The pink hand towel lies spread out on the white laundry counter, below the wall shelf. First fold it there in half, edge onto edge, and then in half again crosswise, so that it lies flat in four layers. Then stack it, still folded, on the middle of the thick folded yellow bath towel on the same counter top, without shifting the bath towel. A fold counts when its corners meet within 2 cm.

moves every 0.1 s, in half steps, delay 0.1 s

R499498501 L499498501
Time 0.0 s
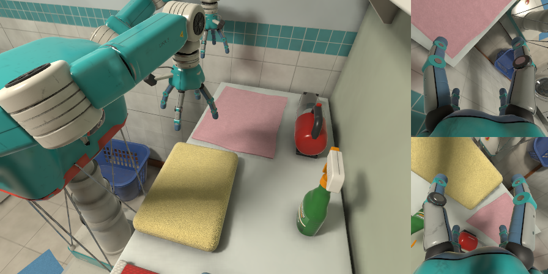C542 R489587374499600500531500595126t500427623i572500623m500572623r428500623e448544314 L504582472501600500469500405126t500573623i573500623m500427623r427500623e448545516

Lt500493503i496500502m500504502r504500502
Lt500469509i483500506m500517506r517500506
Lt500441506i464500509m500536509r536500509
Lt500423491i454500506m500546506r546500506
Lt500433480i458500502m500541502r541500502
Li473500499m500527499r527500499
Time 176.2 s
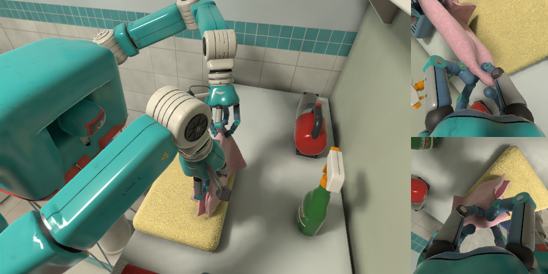C542 R504597328523593529407512535012t500501617i519500591m500526624r481500591e438574271 L513596361507592460403516520005t500512627i519500591m500494620r480500591e491545453

R511484500 L508484500
hold
R497498500500500500500 L497496500
hold
hold
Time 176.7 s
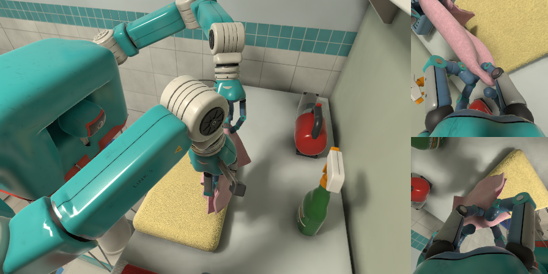C542 R507594328521593530406511533011t500501617i519500591m500526624r481500591e440572274 L515593361506592461403514519005t500512627i519500591m500494620r480500591e491544451

hold
R497496500
hold
hold
hold
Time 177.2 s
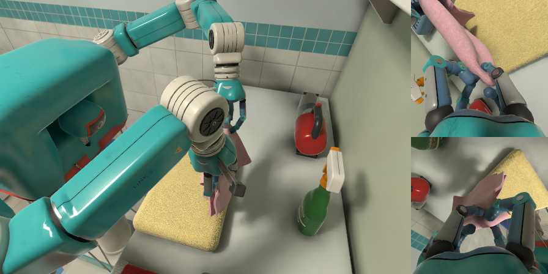C542 R507594328521593530406511533011t500501617i519500591m500526624r481500591e440572274 L515593361506592461403514519005t500512627i519500591m500494620r480500591e491544451

hold
hold
hold
hold
hold
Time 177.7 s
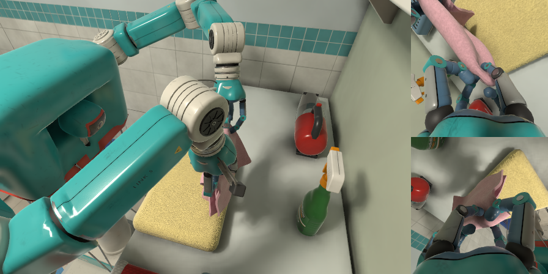C542 R507594328521593530406511533011t500501617i519500591m500526624r481500591e440572274 L515593361506592461403514518005t500512627i519500591m500494620r480500591e491544451

hold
hold
hold
hold
hold
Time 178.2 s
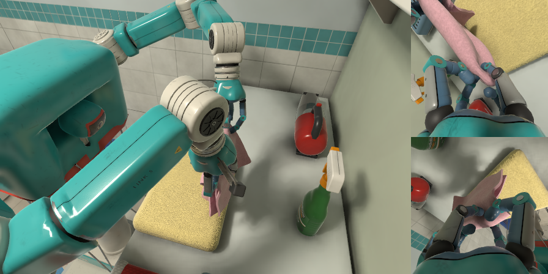C542 R507594328521593530406511533011t500501617i519500591m500526624r481500591e440572274 L515593361506592461403514518005t500512627i519500591m500494620r480500591e491544451

hold
hold
hold
hold
hold
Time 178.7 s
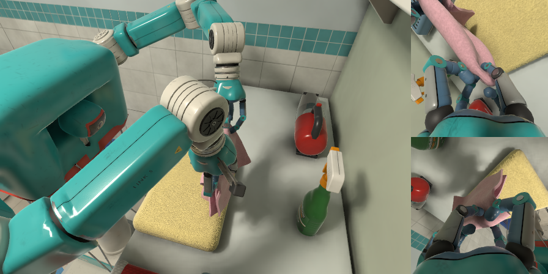C542 R507594328521593530406511533011t500501617i519500591m500526624r481500591e440572274 L515593361506592461403514518005t500512627i519500591m500494620r480500591e491544451

hold
hold
hold
R497504503 L497496503
R495512506500498500500 L496496504
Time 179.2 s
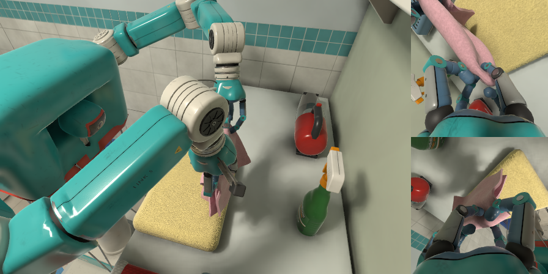C542 R507594328521593530406511533011t500501617i519500591m500526624r481500591e440572274 L515593361506592461403514518005t500512627i519500591m500494620r480500591e491544451

R493516510 L495498509500500497500
R493518513500500497500 L493498513
R489518517500500494500 L491500516501500496500
R485518519500500494500 L488502516500500494500
R485514516500500494500m500487495 L488502513498500496500
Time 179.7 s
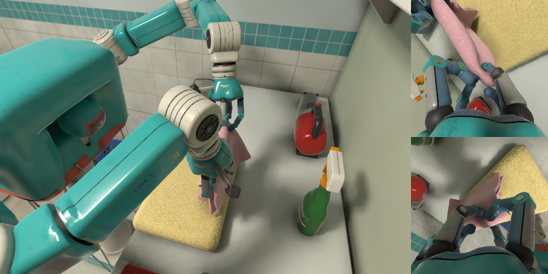C542 R506598330522593530406512533011t500501617i519500591m500526624r481500591e440575273 L515594363507592461403516518005t500512627i519500591m500494620r480500591e491543454

R486510515498500496500 L489502512498500496500
R489504509 L493502507
R494500503
L497498500
hold
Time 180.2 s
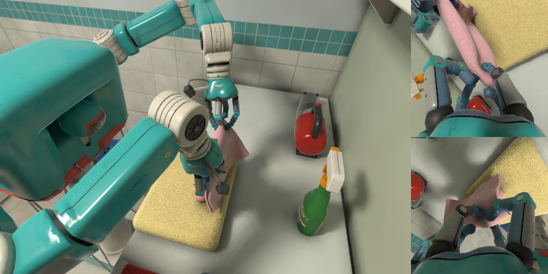C542 R503602333525592529407515533011t500501617i519500591m500526624r481500591e439577272 L513595366511591461404519518005t500512627i519500591m500494620r480500591e490542457

hold
hold
hold
hold
hold
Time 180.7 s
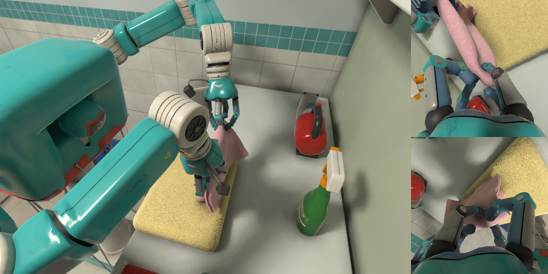C542 R503602333525592529407515533011t500501617i519500591m500526624r481500591e439577272 L513595366511591461404519519005t500512627i519500591m500494620r480500591e490542457

hold
R500476486500500503500 L497492486502500504500
R502458469500500506500 L496488469502500507500
R498458446 L497488448
R494468434 L494488434
R488480428 L489490427
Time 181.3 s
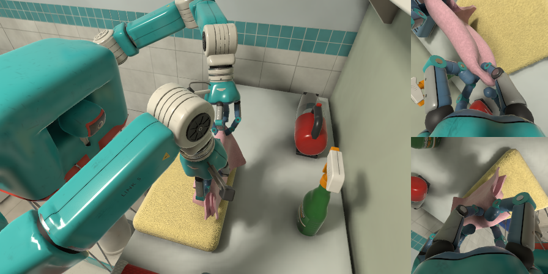C542 R504595325523593529406513533011t500501617i519500591m500526624r481500591e438574271 L512593357507592462403516519005t500512627i519500591m500494620r480500591e491543450

R485492431 L485494431
R486500448 L487498449
R491506469 L491500469e493496469
R496512493 L497500492
R499516510 L500498508
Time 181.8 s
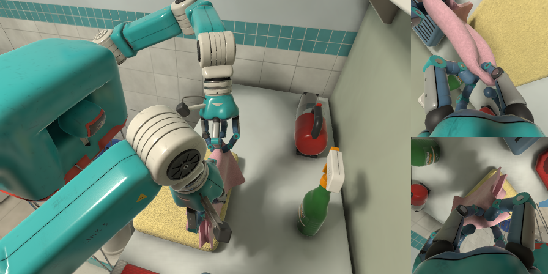C542 R501595311523593530406513533011t500501617i519500591m500526624r481500591e431574263 L510593343508592462403516519005t500512627i519500591m500494620r480500591e489543435

R504516523 L502498521
R505512530e513500512 L504498528
R505510535 L505498532
R505508535 L504498534
R504508537 L502498535
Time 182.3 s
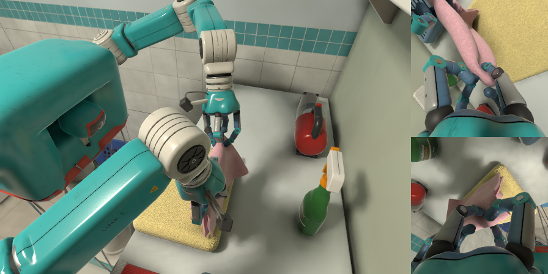C542 R503599318523593529406513533011t500501617i519500591m500526624r481500591e433576265 L511594350508592461403516519005t500512627i519500591m500494620r480500591e490543440

R503508538 L502500535
R501508537 L500500535
R500510535 L498500534
R495512534 L494502533
R492512531 L494502530
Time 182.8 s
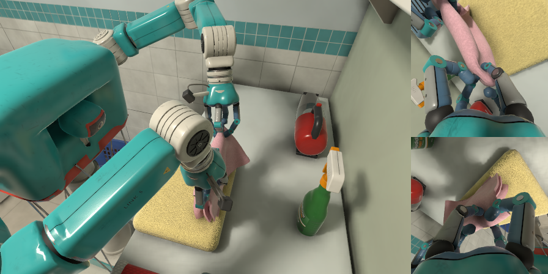C542 R503603328523593529406513533011t500501617i519500591m500526624r481500591e437577270 L512594359508592461403516519005t500512627i519500591m500494620r480500591e491543450

R495506520 L493500519
hold
L497498500
hold
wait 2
R492504503501500499500 L493504507
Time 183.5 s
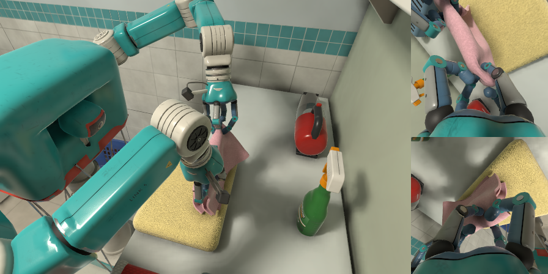C542 R503604331523593529406513533011t500501617i519500591m500526624r481500591e438579271 L511595362508592461403516519005t500512627i519500591m500494620r480500591e491543454

R485510508 L486512512499498499500
R480514509500500494500 L482520513497498494500
R478516509498500490500 L478526512497500492500e496492516
R473520508498498490500 L475532512500500492500e498494511
R471522508498498493500 L472536512500500492500e499500510
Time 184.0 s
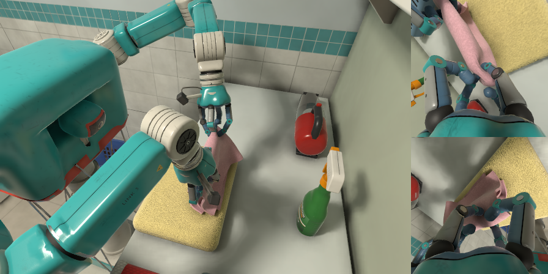C542 R499608333527592530407517533011t500501617i519500591m500526624r481500591e436581269 L508600365511591460404520518005t500512627i519500591m500494620r480500591e490543457

R471522511498500493500 L472540512498500490500
R471520508498500490500 L472536512498500490500
R472518507 L472530509498500493500
R476516505498500496500 L475526506498500496500
R486508503 L486516503
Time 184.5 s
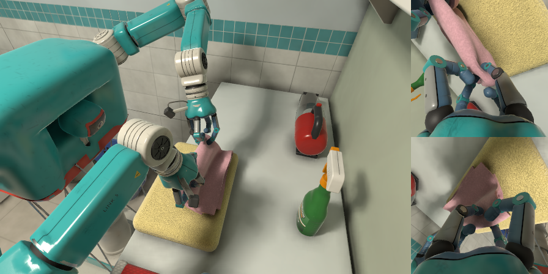C542 R493614335533590529408524532011t500501617i519500591m500525624r481500591e432586264 L501610367518590460405527518005t500512627i519500591m500493620r480500591e490543459

hold
L497496500
hold
R496498502 L497498500
R489506503498500496500 L490508505501500496500
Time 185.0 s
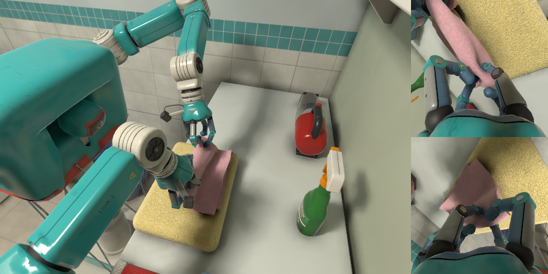C542 R490615335534590528409525532011t500501617i519500591m500525624r481500591e431587264 L499613368519589459406528518005t500512627i519500591m500493620r480500591e490544459

R479516505498500493500 L480520506501500493500
R472520507500500492500 L475524506500500492500
R471520508500500492500 L472526507497500492500
R473516508498500493500 L473524508498500493500
R476514505498500496500 L475520506500500494500
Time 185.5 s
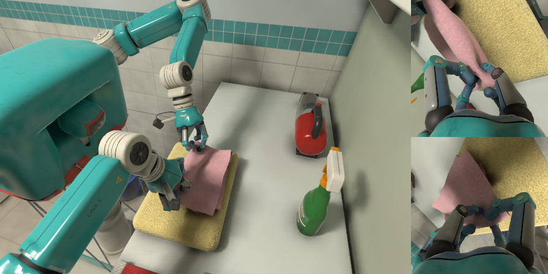C542 R485621337540588527411531532011t500501618i519500591m500525624r481500591e428590261 L494619369525588459408535518005t500512627i519500591m500493620r480500591e491545458

R480510503498498496500 L479514505498500496500
R483508503498498496500 L483510503498500496500
R489504503500500497500 L490502502
R493500502 L494498500
hold
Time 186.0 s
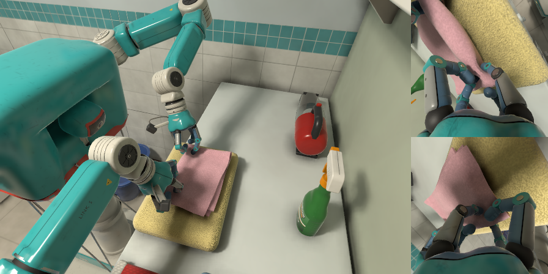C542 R481623337543586527412534532011t500500618i519500591m500525624r481500591e426592260 L490623370528586458409538517005t500512627i519500591m500493620r480500591e492547457

hold
R500488500498500496500 L506490500498502496500
R503478500498500493500 L511484497500502492500e496486499
R503470500497500492500 L508476497498500490500
R503466500497500492500 L504474498498500490500
R503464500498500490500 L503472500498500490500
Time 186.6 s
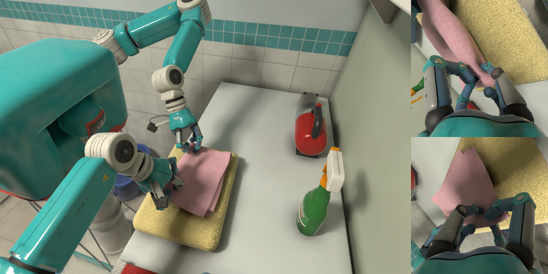C542 R481620337546585526413537532011t500500618i519500591m500525624r481500591e426591260 L491620370531585457411541518005t500512627i519500591m500493620r480500591e491545457

R500464500498500490500 L500472500500500492500
R497472500498500493500 L497476500498500493500
R497480500500500494500 L497484500
L499492501500500497500
hold
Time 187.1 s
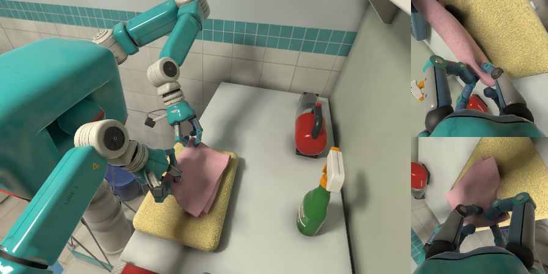C542 R482612337552582524416544531011t500500618i519500591m500525623r481500591e426587260 L492614369537582456414548517005t500512627i519500591m500493620r480500591e490542457

hold
hold
hold
R496506502500500506500 L494506500500498506500
R493516502500500511500 L490516502502498513500
R493524502502500516500 L492522503502500518500
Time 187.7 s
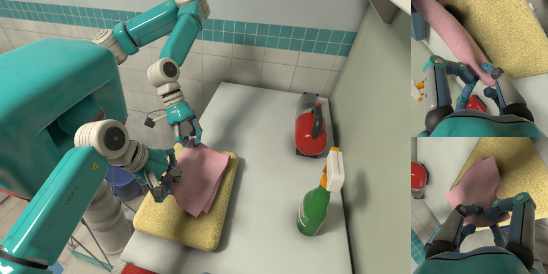C542 R482613337550583525415542531011t500500618i519500591m500525623r481500591e427587260 L491615369535583457413546517005t500512627i519500591m500493620r480500591e490542457

R493526502503500520500 L492522503503500520500
R492528503504500525500 L492522503505500524500
R492526503505500527500 L492520503505500527500
R493522502504500525500 L494514503504500525500
R494516500504500523500 L496510502504500523500e503508503
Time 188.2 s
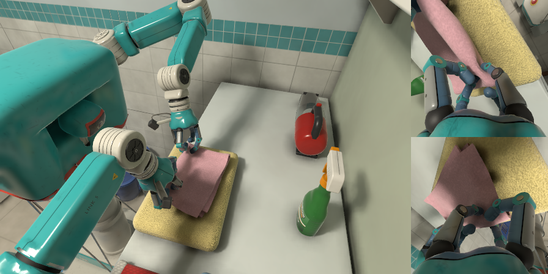C542 R480620338534590528409524532011t500501617i519500591m500525624r481500591e428590261 L489621370518590460406528518005t500512627i519500591m500494620r480500591e492546458

R496510502503500517500 L496506502502500518500
R497506503503500514500 L496504502500500514500
L497500500502500507500
R499498501500500503500
L497498500
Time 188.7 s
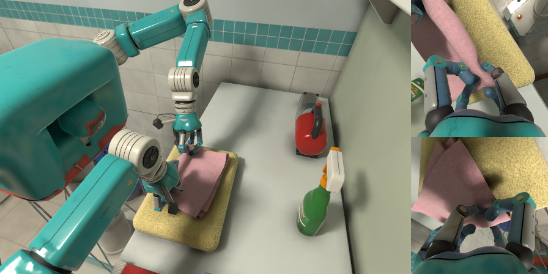C542 R479624338519593530406509533010t500501617i519500591m500525624r481500591e429591263 L488624370504592462403512519005t500512627i519500591m500494620r480500591e492549459

hold
Lt500503500m500493503
Lt500511501m500490503
Lt500511501m500490503
Lt500511501
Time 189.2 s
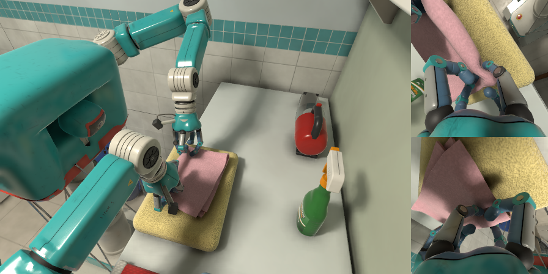C542 R479624338519593530406509533010t500501617i519500591m500525624r481500591e430591263 L488624370504592462403512519017t500519628i519500591m500489622r480500591e492549458

Lt500511500
Lt500511500
Lt500511499
Lt500511499
Lt500511498
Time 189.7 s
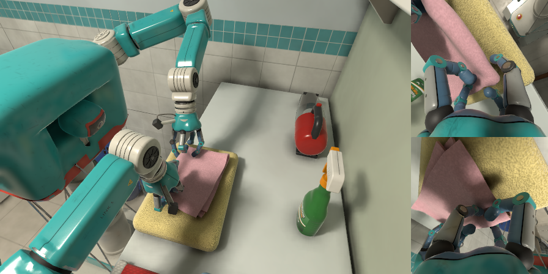C542 R479624338519593530406509533010t500501617i519500591m500525624r481500591e430591263 L488624371504592462403512519038t500535628i519500591m500484623r480500591e492549458

Lt500511498
Lt500511497
Lt500510497
Lt500510497
Rt500494504m500505499 Lt500508498
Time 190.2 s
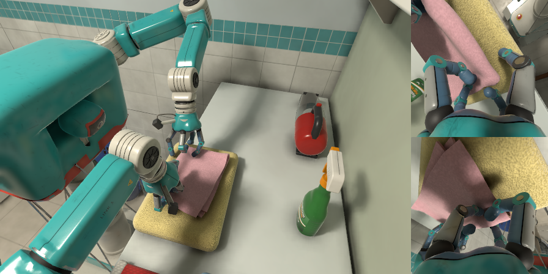C542 R479624338519593530406509533010t500501617i519500591m500525624r481500591e430591263 L488624371504592462403512519053t500550625i519500591m500484623r480500591e492549458

Rt500489504m500513502
Rm500514502 Lt500502500
Rt500493501m500514502
Rt500497500m500515501
Rm500515500
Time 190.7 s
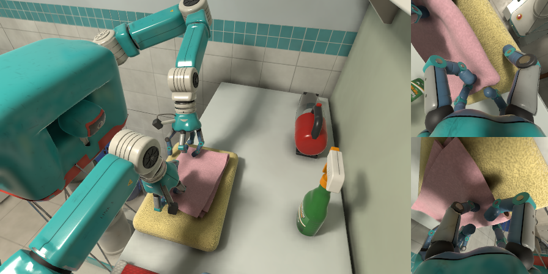C542 R479624338519593530406509533035t500492620i519500591m500540626r481500591e430591263 L488624371505592462403512519060t500558623i519500591m500484623r480500591e492549458

Rm500515499
Rm500514498
Rm500513497
hold
hold
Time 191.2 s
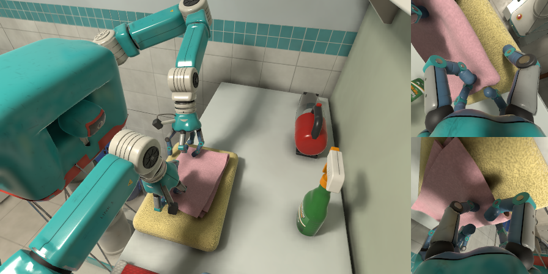C542 R479624338519593530406509533056t500491619i519500591m500561624r481500591e430591263 L488624371505592462403512519060t500558623i519500591m500484623r480500591e492549458

R493482502 L500476503
R489468503 L503456506500500503500
R492458500 L510448510503506506500
R500456497 L522450512505512510500
R511462488506496500500 L529450513506514511500
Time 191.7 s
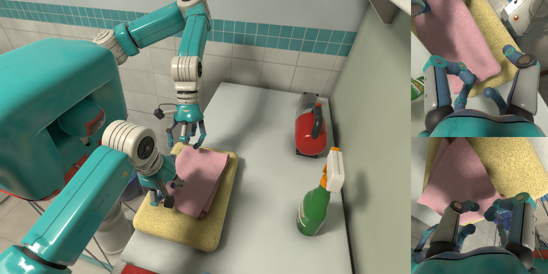C542 R477618338519593530406509533060t500491620i519500591m500564623r481500591e430588263 L489617372502593463403510520061t500558623i519500591m500484623r480500591e491546461

R516474483513494498500 L529454516505512510500
R510486487510496498500 L516472509503506506500
hold
L500498500500500500500
hold
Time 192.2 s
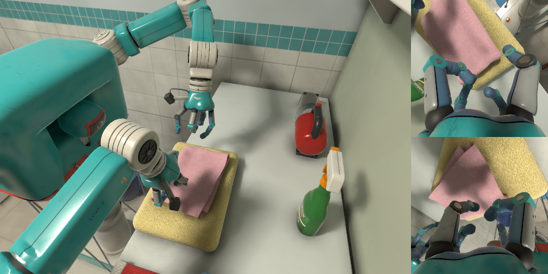C542 R480613336519591536405508530060t500491620i519500591m500564623r481500591e428587261 L495608375492594466404503528061t500558623i519500591m500484623r480500591e491547464

hold
R510500490510496498500 L507484504501504501500
R521504478520490497500 L516474509502506504500
R523506472523488496500 L510480507502504504500
R520506475521490495500 L503492503
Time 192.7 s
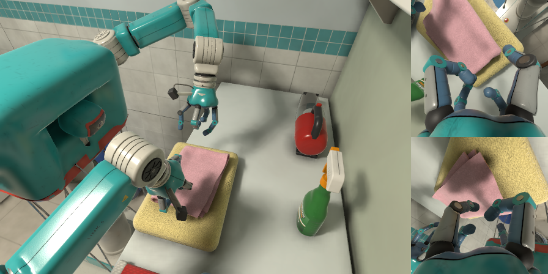C542 R482613333519588543404507527060t500491620i519500591m500564623r481500591e426589260 L497606375490594467405501531061t500558623i519500591m500484623r480500591e491547464

R512502487514494497500
hold
hold
hold
hold
hold
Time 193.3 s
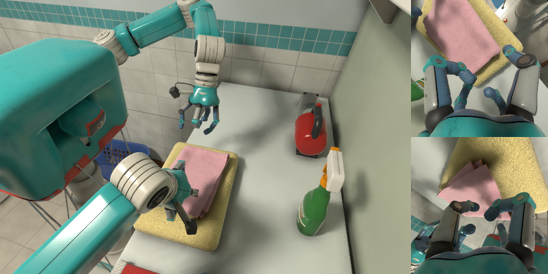C542 R486614330518583553403506523060t500491620i519500591m500564623r481500591e423593258 L497605376489594467405500531061t500558623i519500591m500484623r480500591e491547464

Rt500508503m500472492
Rt500509503m500456470
hold
Rm500481477
Rt500502500
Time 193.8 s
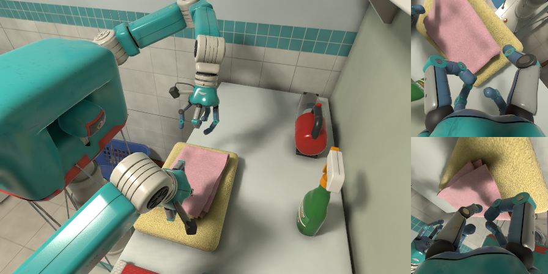C542 R486614330518583553403506523013t500498623i519500591m500524602r481500591e423593258 L497605376489594467405500531061t500558623i519500591m500484623r480500591e491547464

Rm500498496
Rm500499497
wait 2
R481496493500512508500
R463496487503526517500
R459496486505530518500
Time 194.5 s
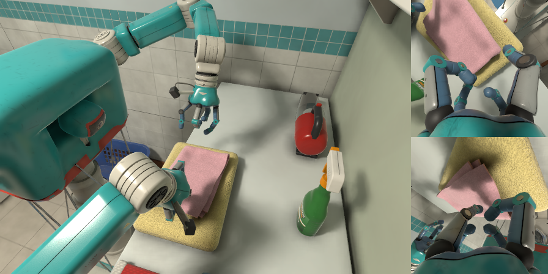C542 R485614330518583553403505524006t500500623i519500591m500519591r481500591e422593257 L497605376489594467405500531061t500558623i519500591m500484623r480500591e491547464

R463498484505530518500
R470504485505530521500
R474508487505530521500
R481510488505530518500
R487510490505530518500
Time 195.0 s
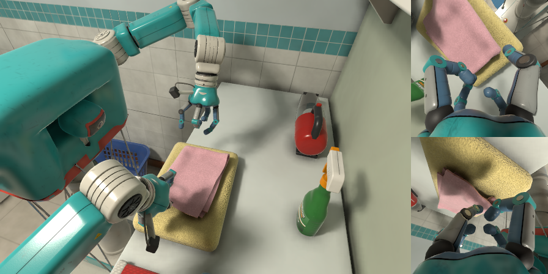C542 R476615326517584552415486551006t500500623i519500591m500519591r481500591e415593252 L497605376489594467405500531061t500558623i519500591m500484623r480500591e491547464

R490510490505530518500
R491512492505530518500
R491514492505530518500
R493514490505530518500
R493516490505530518500
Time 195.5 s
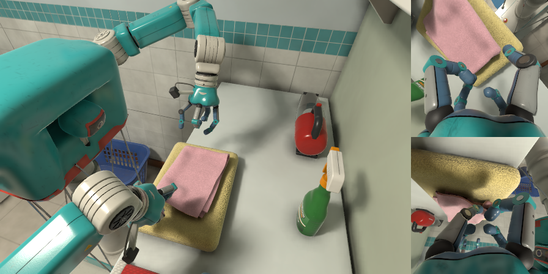C542 R473619323517585551437470571006t500500623i519500591m500519591r481500591e411594250 L497605376489594467405500531061t500558623i519500591m500484623r480500591e491547464

R494516492505530518500
R496508496503518511500
hold
hold
R505480513513498493500
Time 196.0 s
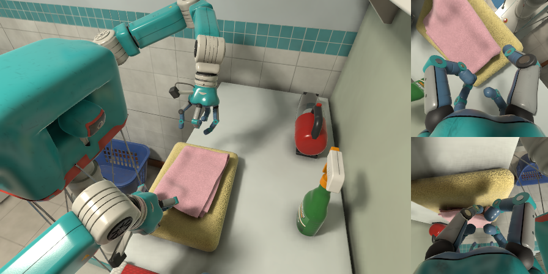C542 R472623321516585550459459582006t500500623i519500591m500519591r481500591e409595249 L497605376489594467405500531061t500558623i519500591m500484623r480500591e491547464

R508466527526496486500
R508462529531494485500
R508464527529494486500
R503478517520498491500
R500492506
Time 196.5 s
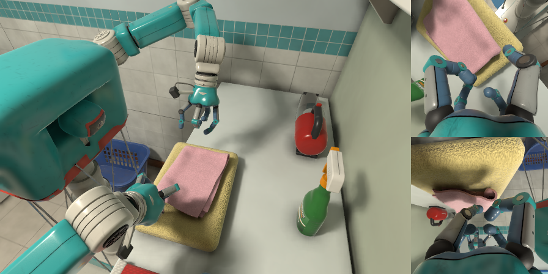C542 R474615327522571567452448570006t500500623i519500591m500519591r481500591e407599250 L497605376489594467405500531061t500558623i519500591m500484623r480500591e491547464

R499496501
hold
Rt500502498
Rt500490503
Rt500489503
Rt500489503
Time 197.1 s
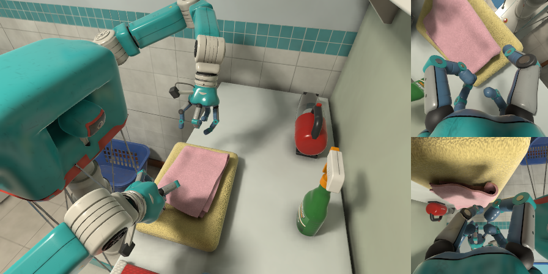C542 R474614328523568569451446569006t500500622i519500591m500519591r481500591e406600250 L497605376489594467405500531061t500558623i519500591m500484623r480500591e491547464

Rt500489502
Rt500489502
Rt500489501
Rt500489501
Rt500489500
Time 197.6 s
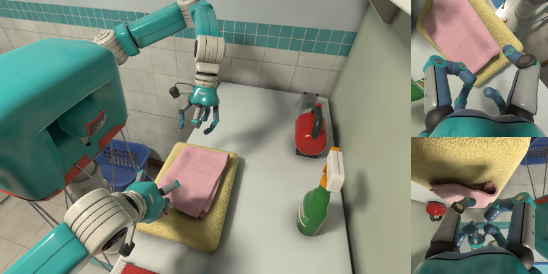C542 R474614328523568569451446569025t500481627i519500591m500519591r481500591e406600250 L497605376489594467405500531061t500558623i519500591m500484623r480500591e491547464

Rt500489500
Rt500489499
Rt500489499
Rt500490498
R500498500499498499500t500495498
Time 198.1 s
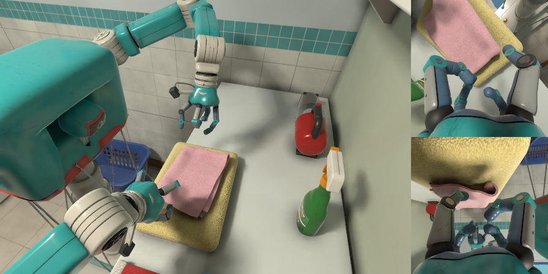C542 R474614328523568569451446569042t500464626i519500591m500519591r481500591e406600250 L497605376489594467405500531061t500558623i519500591m500484623r480500591e491547464

R507496498493490493500t500499498 L501502493501502501500
R514496500484480488500t500503498 L507508484504504504500
R520496499483476486500t500504498 L509512481506504505500
R518496498483476486500t500505498 L509512481504506504500
R516496498481476485500t500505498 L508512480504506504500
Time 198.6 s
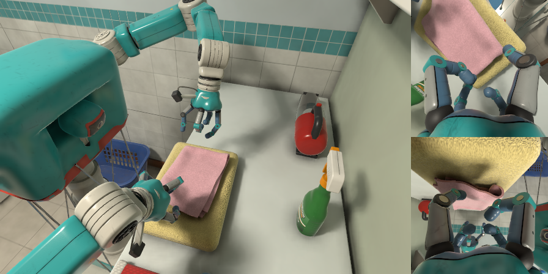C542 R477614327520573566439457566044t500462623i519500591m500519591r481500591e411598252 L499607373486594470406497533061t500558623i519500591m500484623r480500591e492548460

R517496499481476485500t500505498 L508512477504504504500
R518496498484476485500t500504498 L509514476504504504500
R517498499484476485500 L509514478506506505500
R514500500481478485500 L508514480506506505500
R516500498481478485500e520482511 L508514480506506505500
